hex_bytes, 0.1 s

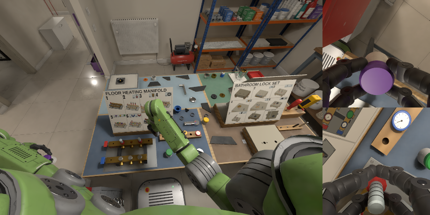R -30 697 314, 0 100 0, 67 1 -75, 0, tips 19 -4 145, 18 5 146, -18 5 146, -18 -5 146. L -580 644 138, 0 100 0, -60 0 80, 21, tips 18 19 145, 18 -18 145, -18 -17 145, -18 18 145. Base. Head -6 54. Camera 844, 0 81 58, 100 0 0

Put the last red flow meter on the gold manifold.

78E7A47CE7FE805617FFF800800800800800800800800800800800800800800800800800800F28800800800800800800800800800800800800800800800800800
